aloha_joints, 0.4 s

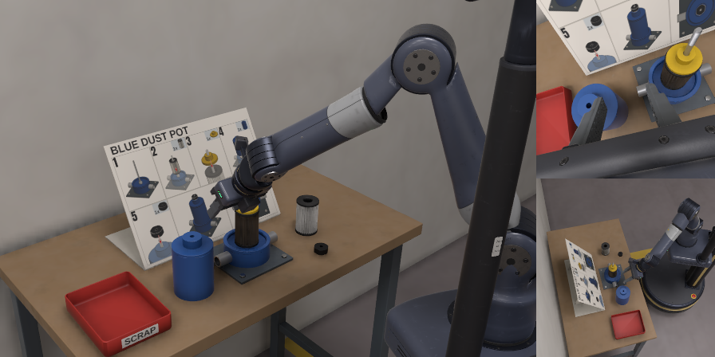R joints -56 35 89 -50 30 -105, 447 417 194, 61 21 -76, 33 -94 0, 52. Torso joints 512. Camera -720 712 866, 85 -28 -45, -31 -95 2
[-0.973, 0.618, 1.561, -0.866, 0.530, -1.841, 0.48, 0.512]

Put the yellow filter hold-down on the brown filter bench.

[-0.839, 0.561, 1.614, -0.859, 0.536, -1.845, 0.48, 0.512]
